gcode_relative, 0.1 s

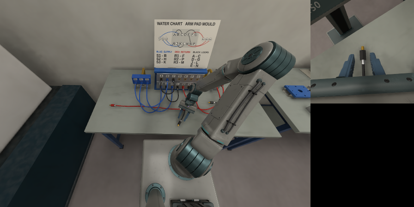R 336 -43 865, -49 30 -82, 52 86 0, 34. Base. Head 0 55. Camera -4 150 1536, 57 0 -82, 0 -100 0

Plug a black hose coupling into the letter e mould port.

G91 G1 X-0.3 Y0.3 Z-1.0 A-0.5 B0.0 C0.1 S37.2
